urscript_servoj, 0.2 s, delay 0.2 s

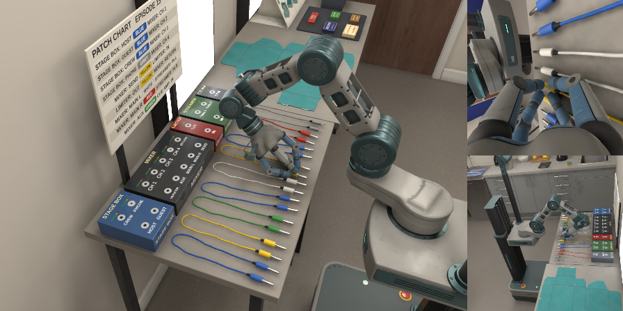R joints 21 -18 35 102 -19 91 64, 421 -50 878, -74 4 -67, 43 -74 -52, 16, tips 0 -15 158, 20 0 158, 0 20 158, -16 0 158. Torso joints 530. Base. Camera 286 845 1758, 24 -69 -68, -94 -35 2
servoj([0.3714, -0.3066, 0.6184, 1.7749, -0.3390, 1.5903, 1.1230])
rq_move(230)
set_thumb([0.000, -0.015, 0.158])
set_index([0.020, 0.000, 0.158])
set_middle([0.000, 0.020, 0.158])
set_ring([-0.016, 0.000, 0.158])
set_torso([0.530])
set_base([0.000, 0.000, 0.0000])

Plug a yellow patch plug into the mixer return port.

rq_move(255)
set_thumb([0.000, -0.005, 0.158])
set_middle([0.000, 0.022, 0.158])
set_ring([-0.007, 0.000, 0.158])
